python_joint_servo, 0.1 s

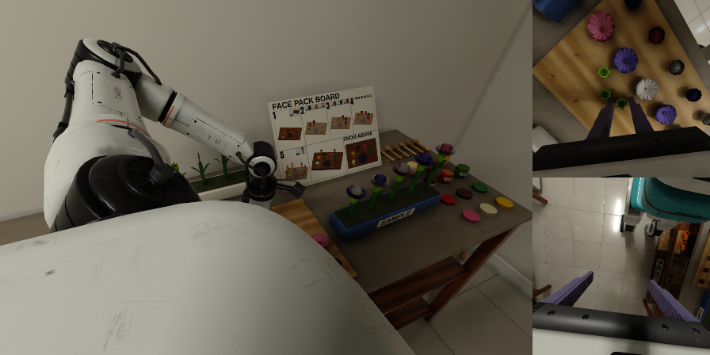R joints 99 42 -62 119 -65 115 -95, 331 -170 372, 0 0 -100, 0 100 0, 128. L joints 51 101 -89 115 -100 53 -12, 251 498 33, 0 0 -100, -48 -88 0, 36. Torso joints 402. Base. Head 69 39. Camera 101 80 603, 28 72 -63, 93 -36 0
right.servo_j([1.734, 0.730, -1.085, 2.078, -1.142, 2.011, -1.665])
right.gripper.move(0.128)
left.servo_j([0.893, 1.771, -1.554, 2.006, -1.748, 0.931, -0.206])
left.gripper.move(0.036)
torso.move(0.402)
base.move(0.000, 0.000, 0.000)
head.move(1.201, 0.680)

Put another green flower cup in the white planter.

left.servo_j([0.889, 1.766, -1.557, 2.003, -1.753, 0.924, -0.202])
left.gripper.move(0.000)
